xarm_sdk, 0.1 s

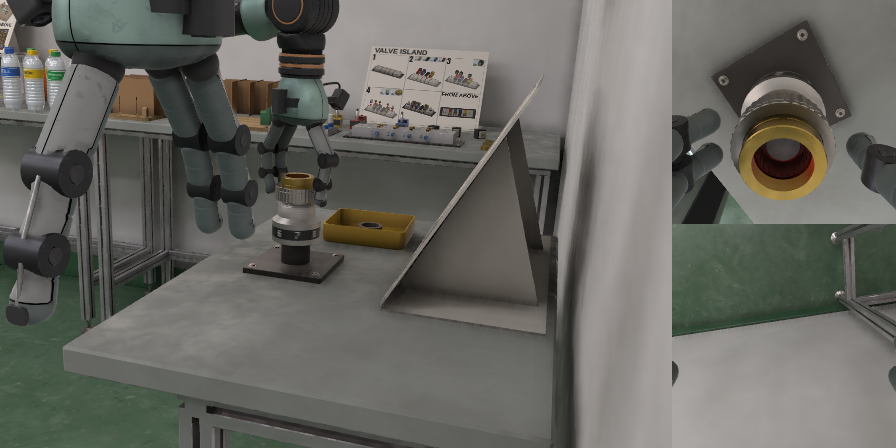R 545 -237 1063, 0 0 -100, 0 100 0, 126, tips 0 -75 146, 12 74 147, -12 74 147. L 355 328 962, 0 0 -100, 90 -44 0, 76, tips 0 47 145, 12 -46 147, -12 -46 146. Base. Camera 761 -515 1170, -37 89 -27, 92 39 4
right.set_servo_cartesian([544.9, -237.4, 1063.4, -179.9, -0.1, -180.0])
right.set_gripper_position(850)
right.move_thumb(0.0, -74.9, 145.6)
right.move_index(11.5, 73.6, 146.7)
right.move_middle(-11.5, 73.6, 146.7)
left.set_servo_cartesian([355.2, 327.6, 961.8, -179.9, 0.2, 64.1])
left.set_gripper_position(513)
left.move_thumb(0.0, 47.3, 145.0)
left.move_index(11.5, -46.2, 146.8)
left.move_middle(-11.5, -45.7, 146.2)
base.move(0.0, 0.0, 0.0)

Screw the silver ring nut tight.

left.set_servo_cartesian([354.8, 326.6, 961.8, -179.9, 0.2, 63.9])
left.set_gripper_position(453)
left.move_thumb(0.0, 40.3, 145.0)
left.move_index(11.5, -42.2, 145.8)
left.move_middle(-11.5, -40.7, 146.1)
base.move(-0.1, 0.1, 0.0)
